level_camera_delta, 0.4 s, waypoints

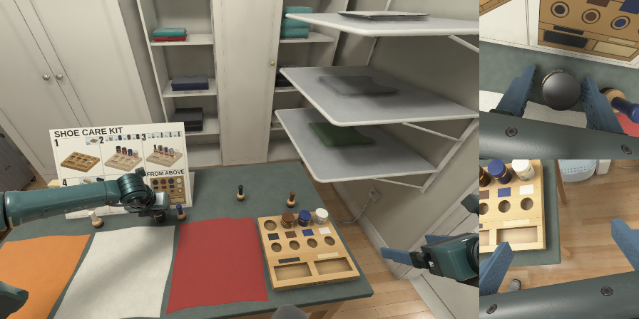R 368 423 237, -15 79 60, 97 0 25, 110. L -269 558 438, -3 92 40, 100 -1 9, 52. Base. Head 12 38. Camera 1438, 0 62 79, 100 0 0

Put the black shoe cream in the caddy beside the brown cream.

R500500500 L500501500500500501494 B500500500
